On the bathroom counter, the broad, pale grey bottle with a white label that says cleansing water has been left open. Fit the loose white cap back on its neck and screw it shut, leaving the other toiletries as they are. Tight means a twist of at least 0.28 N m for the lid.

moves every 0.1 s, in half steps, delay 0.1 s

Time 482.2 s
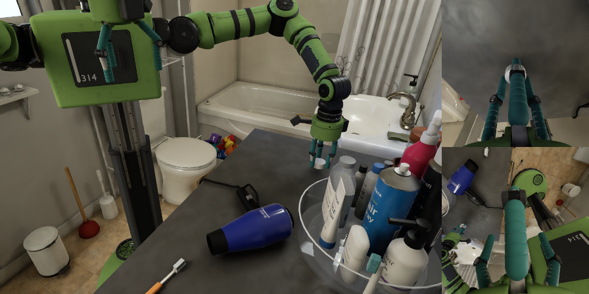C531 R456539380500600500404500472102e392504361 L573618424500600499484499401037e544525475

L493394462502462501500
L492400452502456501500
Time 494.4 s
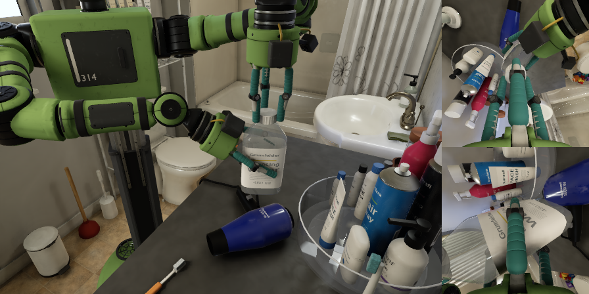C531 R525583369586551496454575453064e406552362 L521554367500600499410500544037e541520430

hold
hold
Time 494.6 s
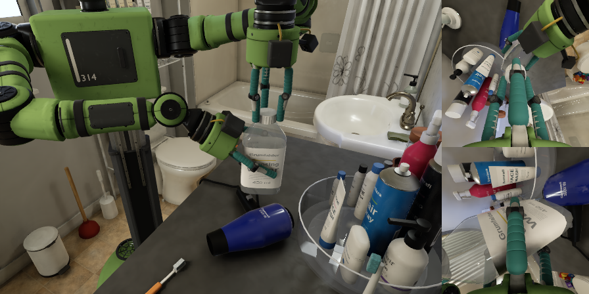C531 R525584369586551497454575452074e406552362 L521554367500600500411500545037e541520430

hold
R494498501
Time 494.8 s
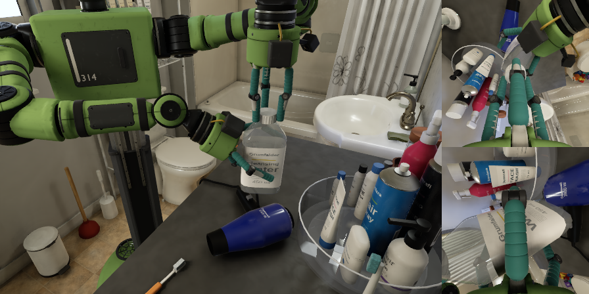C531 R525584369586550497455575451102e406552362 L521554367500600500411500545037e541520430

R468498501
R437494502 L502498501
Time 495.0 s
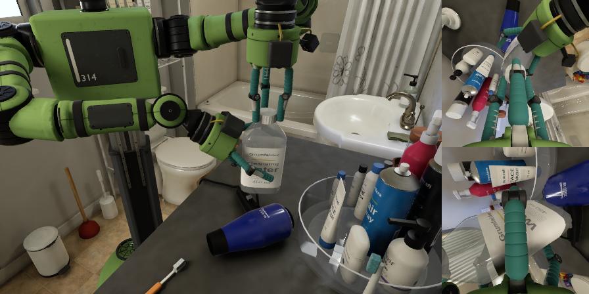C531 R525584369586550497455575451102e406552362 L521554367500600500411500545037e541520430

R402490504 L517498506500504500500
R382486505 L533496512500514500500
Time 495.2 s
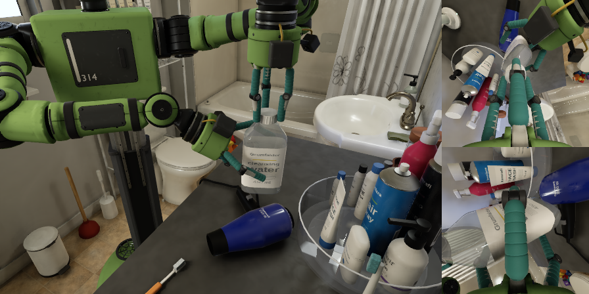C531 R519583369586550497455575451102e402553360 L522554367499600500411499545037e541520430

R376482508 L550496518500536500500
R384480511 L556496519500560500500e509504527
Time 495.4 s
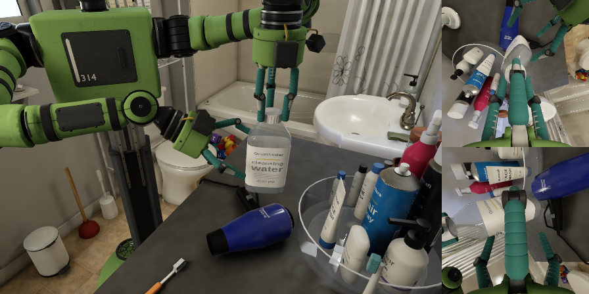C531 R509582369587550497455575451102e394554356 L524554368499600500413499549037e541520431

R405482511 L559498519500580500500e508504524
R431484508 L555496514498592499500e506500520
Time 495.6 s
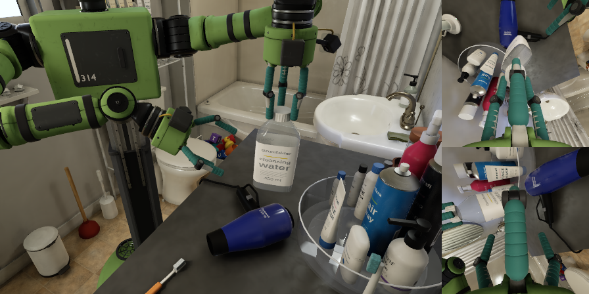C531 R499580370587550497455575451102e384554354 L529554370499600500423499564037e542521433

R460490503 L555496511499598497500
L553496510499600497500
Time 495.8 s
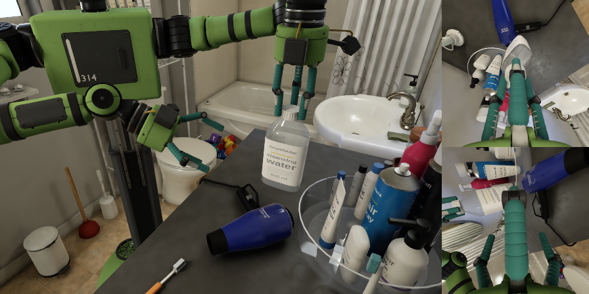C531 R494579371587550497455575451102e378554353 L533554371499600500438499578037e543521435

L552496512500602500500
L552498515500602500500
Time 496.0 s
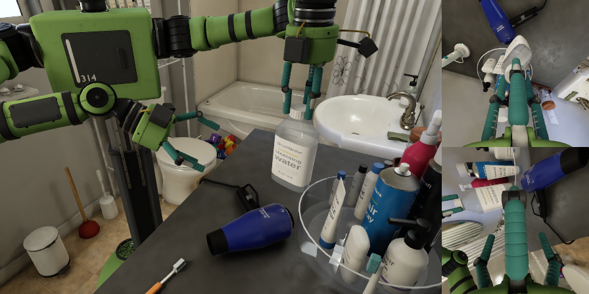C531 R492579371587550497455575451102e376554352 L538554371500600500463500593037e543522436

R499500502 L552498515500602500500
L551496513500600500500
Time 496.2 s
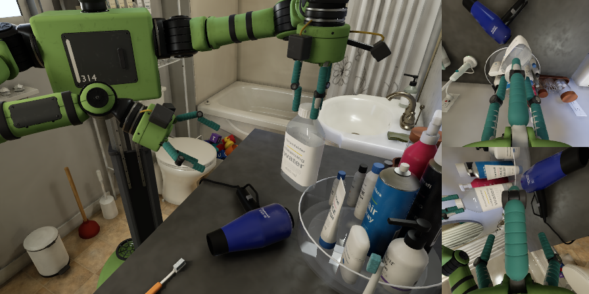C531 R492579370586550497455575451102e376554352 L543554373500600500499500600037e544523437

L553496510500594500500e501498506
L557498503500584500500e499496502
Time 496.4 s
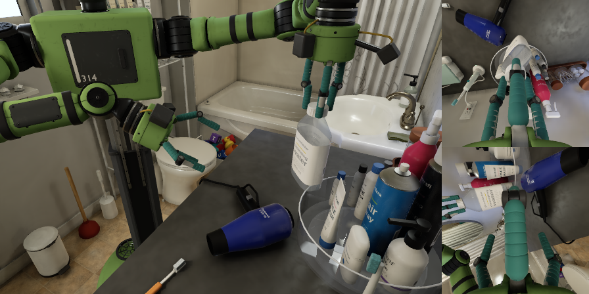C531 R492579371586550498455575451102e376554352 L548554374500600500528500596037e544523438

L569500492499560497500e495492485
L577506480e492494469
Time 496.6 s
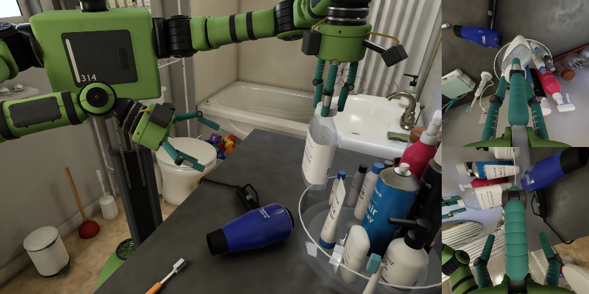C531 R492579371586550497455575451102e376554352 L553554374499600500550500587037e544523438

L572528477e492502471
R500498500 L556556479500504500500e496514476
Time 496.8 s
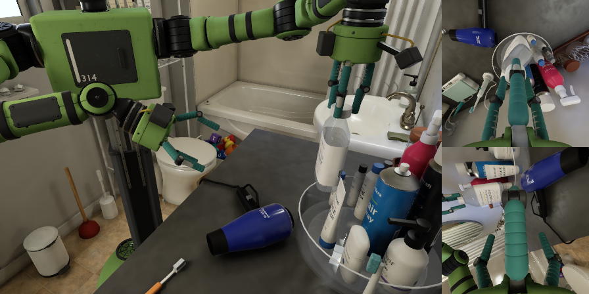C531 R492579371586550497455575451102e375554352 L560554372500600500557500582037e543523436

L536578485e501526491
L519586489e503530502
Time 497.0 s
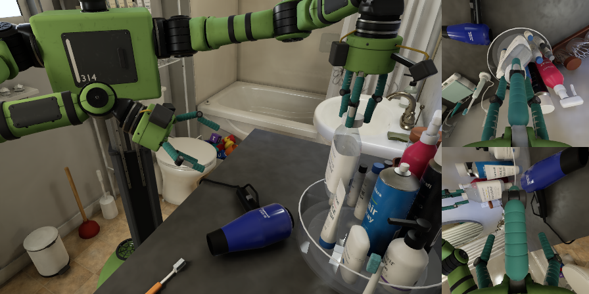C531 R492579371586550498455575451102e376554352 L564560371500600501558500582037e543523434

L506584494
L498578496
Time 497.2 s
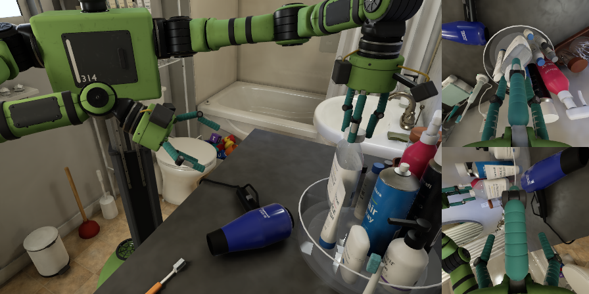C531 R492579371586550497455575451102e376554352 L566568370500600501558500582037e543526434

L494564498
L496552500
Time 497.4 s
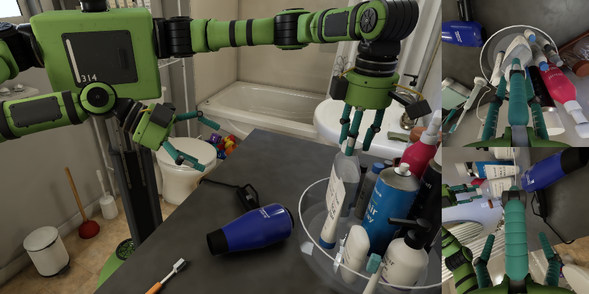C531 R492579371586550497455575451102e376554352 L566574369500600500558500582037e544528434

L498538499
L500528500
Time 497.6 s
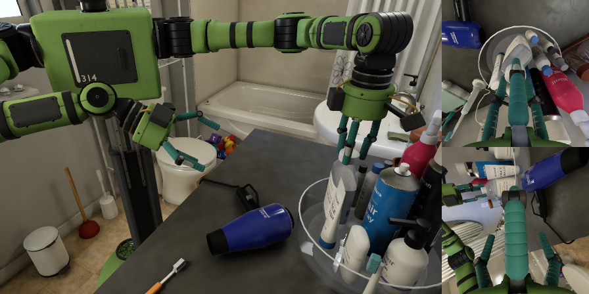C531 R492579371586550498455575451102e376554352 L566578369500600500558500582037e544530435

L500516500
hold
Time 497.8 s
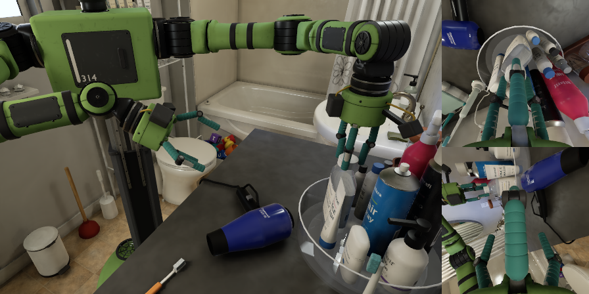C531 R492579371586550498455575451102e376554352 L566581369500600500558500582037e544532435

L500504500501500498500
hold
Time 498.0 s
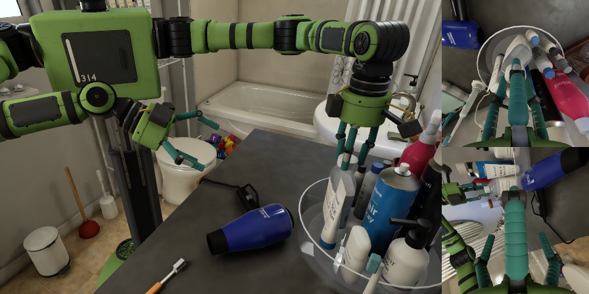C531 R492579371587550497455575451102e376554352 L565581369500600499558500582037e544532436

hold
hold
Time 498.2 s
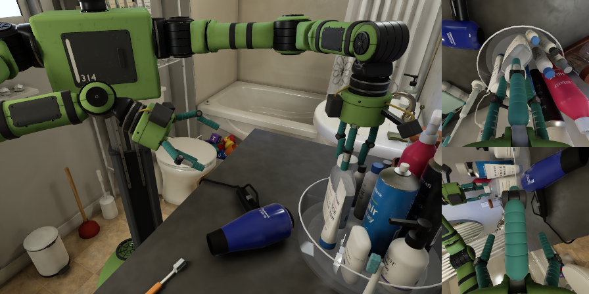C531 R492579371587550498455575451102e376554352 L566581369500600500558500582037e544532435

hold
L500498500500500500500
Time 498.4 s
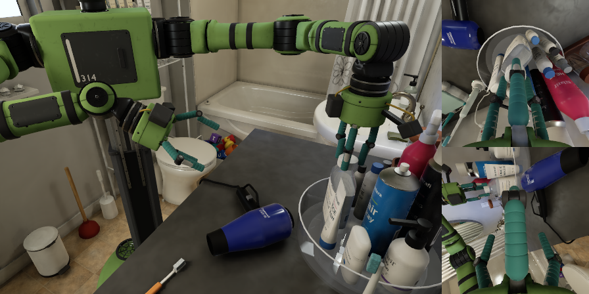C531 R492579371587550498455575451102e376554352 L566581369500600500558500582037e544532435

hold
hold
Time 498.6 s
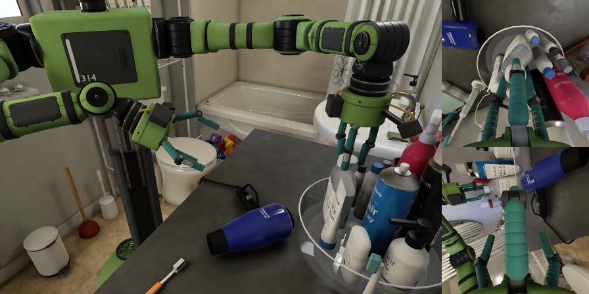C531 R492579371586550498455575451102e376554352 L566581369500600500558500582037e544532435

hold
hold
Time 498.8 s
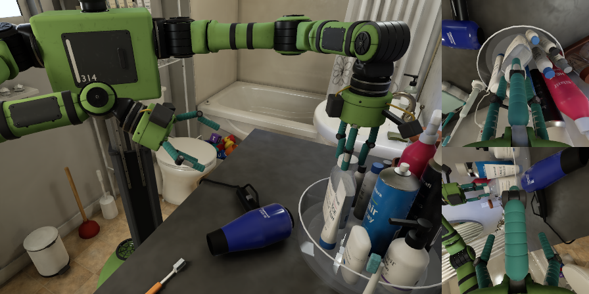C531 R492579371586550498455575451102e376554352 L566581369500600500558500582037e544532436

hold
hold
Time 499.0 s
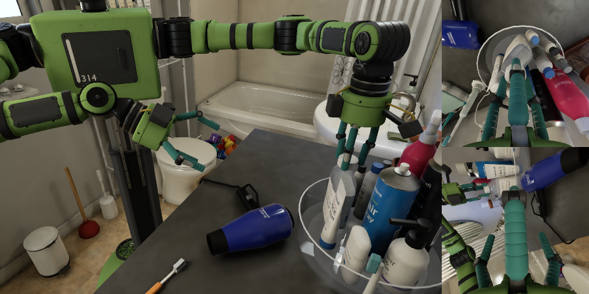C531 R492579371586550498455575451102e376554352 L566581369500600500558500582037e544532436

hold
hold
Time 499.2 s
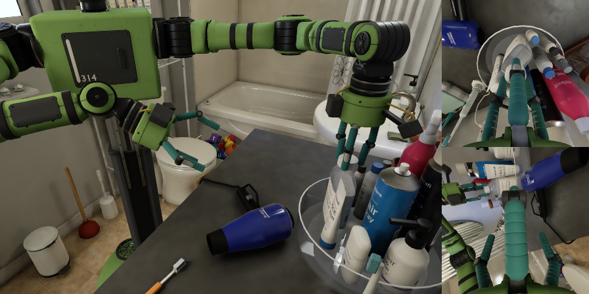C531 R492579371586550498455575451102e376554352 L566581369500600500558500582037e544532436

hold
hold
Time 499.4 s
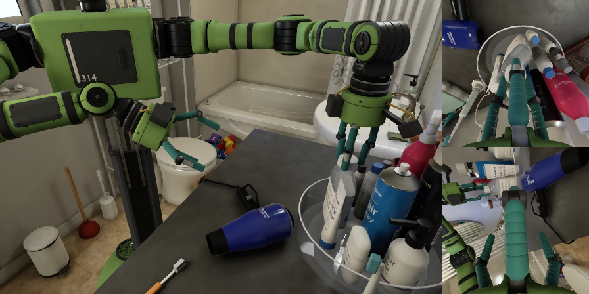C531 R492579371586550498455575451102e376554352 L566581369500600500558501582037e544532436

hold
L500500500500500500515
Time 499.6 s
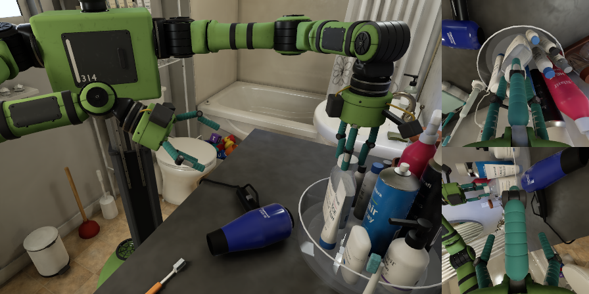C531 R492579371586550498455575451102e376554352 L566581369500600500558501582037e544532435

hold
hold
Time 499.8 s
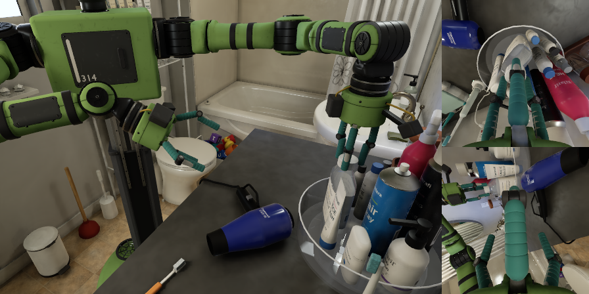C531 R492579371586550498455575451102e376554352 L566581369500600500558501582037e544532435

hold
hold
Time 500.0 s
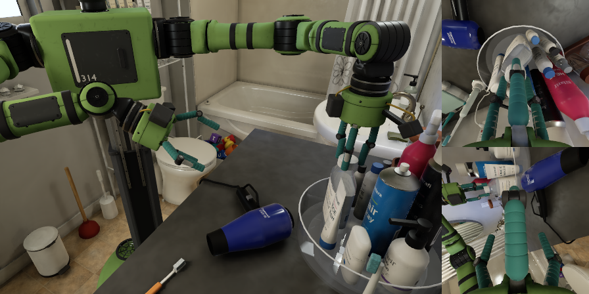C531 R492579371586550498455575451102e376554352 L566581369499600499558501582037e544532435

hold
hold
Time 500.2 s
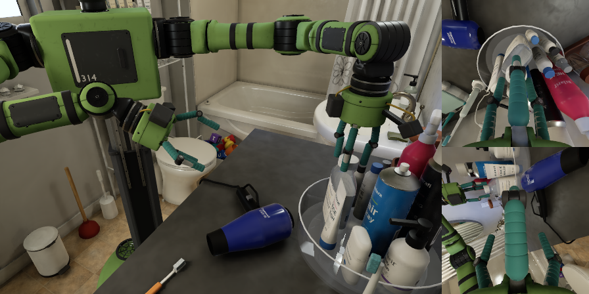C531 R492579371586550498455575451102e376554352 L566581369500600499558501582052e544532435

hold
L500498500
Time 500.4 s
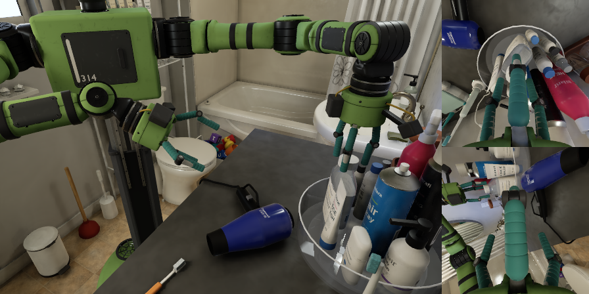C531 R492579371586550498455575451102e376554352 L566581369500600500558501582052e544532435

L503488502501500498500
L504472505
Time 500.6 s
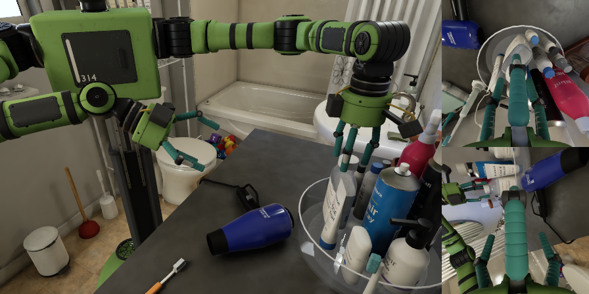C531 R492579371586550498455575451102e376554352 L566581369500600500558500582052e544532435

L500446507
L492426509500500500512
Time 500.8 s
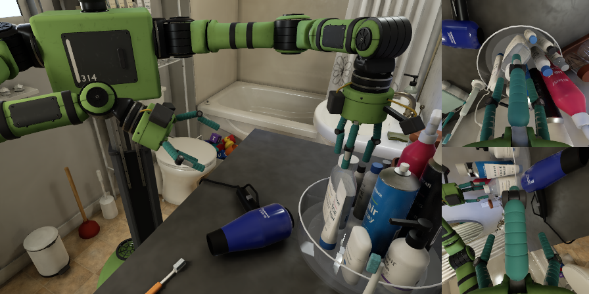C531 R492579371586550498455575451102e376554352 L566580369500600500558500582052e544531435

L473414520
L450416534502500501522
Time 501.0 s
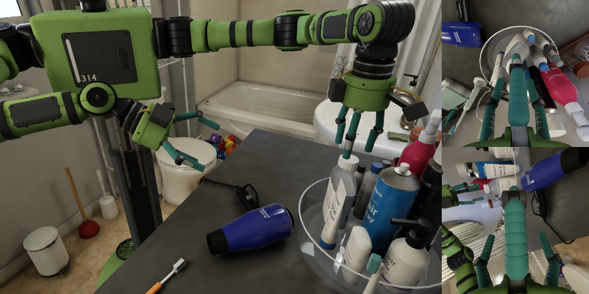C531 R492579371586550498455575451102e376554352 L565572370500600500558500582061e544529436

L430430550
L419448560502500501514
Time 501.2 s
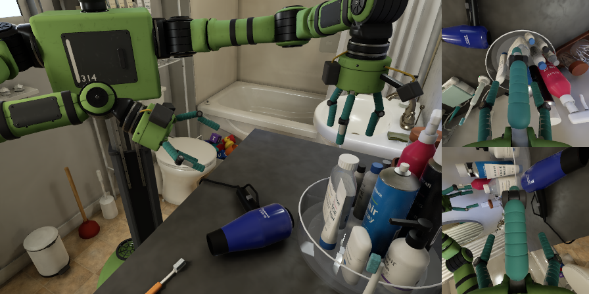C531 R492579371586550498455575451102e376554352 L561565373500600500558500582076e544528438

L418464561
L426474557502500501514
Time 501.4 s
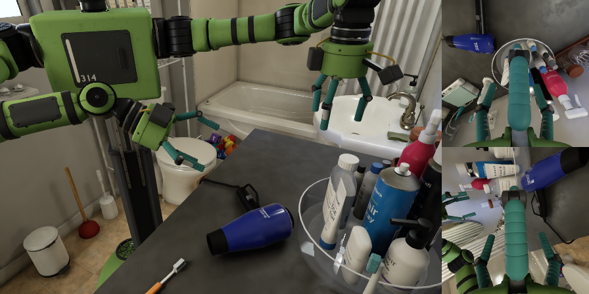C531 R492579371587550498455575451102e376554352 L554561378500600500558500582089e545527442

L441480543
L459486531
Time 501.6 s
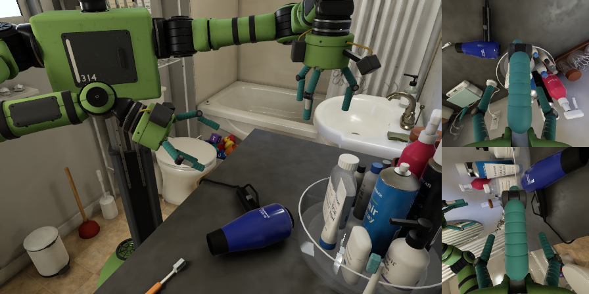C531 R492579371586550498455575451102e376554352 L548558383501600500558500582100e546527447

L475492517
hold
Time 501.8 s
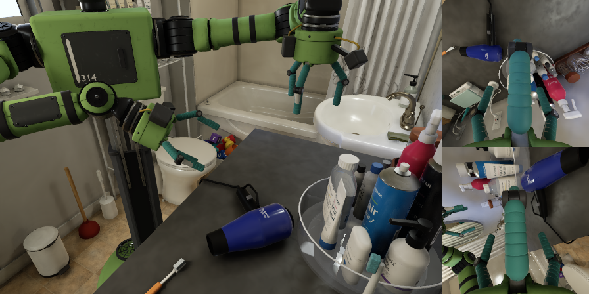C531 R492579371586550498455575451102e376554352 L544557385501600500558500582100e546527449

hold
L500502500500500500500
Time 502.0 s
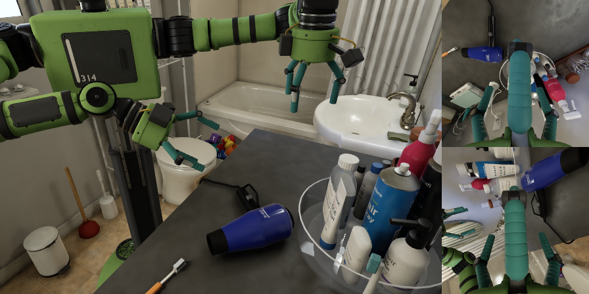C531 R492579371586550498455575451102e376554352 L544557386500600500558499582100e546527450

L500502500
hold
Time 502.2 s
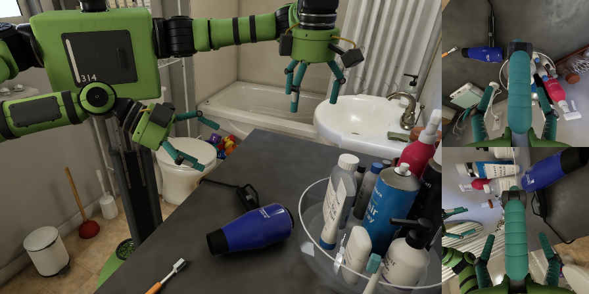C531 R492579371586550497455575451102e376554352 L544557386500600500558500582100e546527450

hold
hold
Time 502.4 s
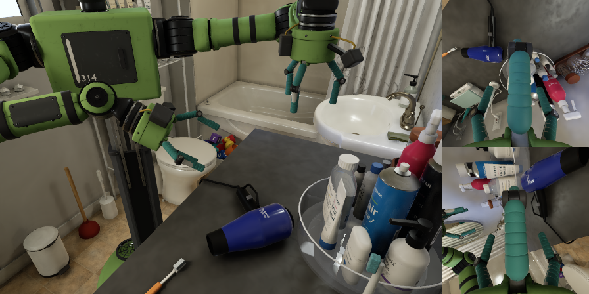C531 R492579371586550498455575451102e376554352 L544557386500600500558499582100e546528450

hold
hold
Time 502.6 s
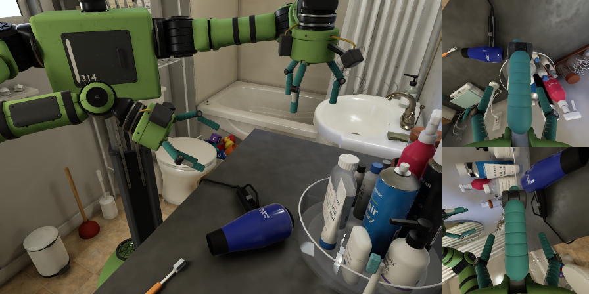C531 R492579371586550498455575451102e376554352 L543557386500600500558499582100e546528450

hold
hold
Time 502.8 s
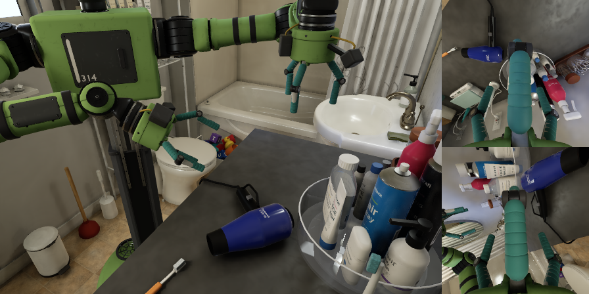C531 R492579371586550498455575451102e376554352 L544557386500600500558499582100e546528450

hold
hold
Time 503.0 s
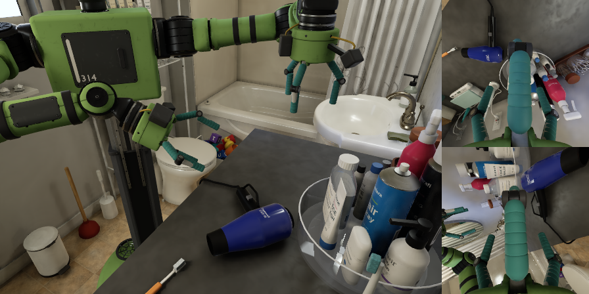C531 R492579371586550498455575451102e376554352 L544557386500600500558499582100e546528450

hold
hold
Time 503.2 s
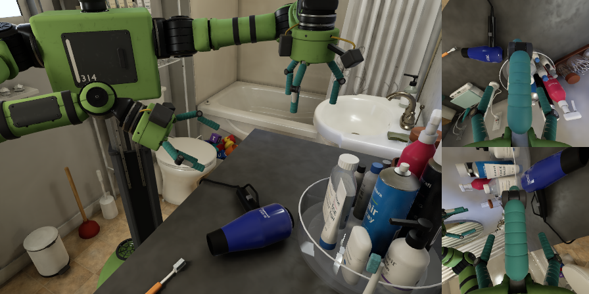C531 R492579371586550498455575451102e376554352 L544557386500600500558499582100e546528450

hold
hold
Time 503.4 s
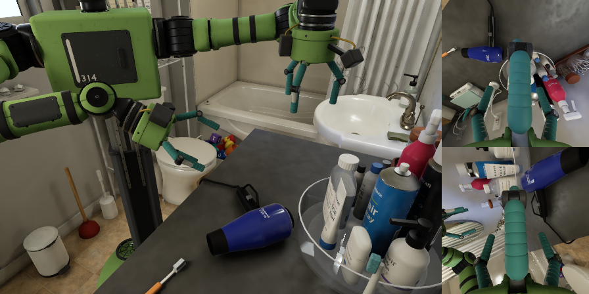C531 R492579371586550498455575451102e376554352 L544557386500600500558499582100e546528450

hold
hold
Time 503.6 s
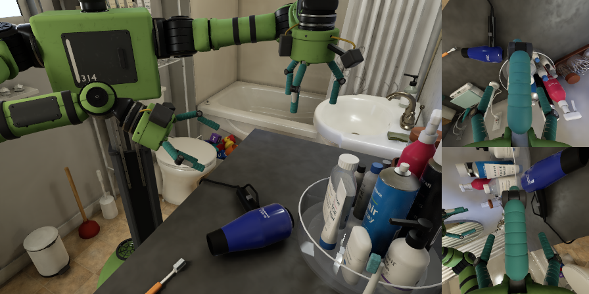C531 R492579371586550498455575451102e376554352 L544557386500600500558499582100e546528450

done
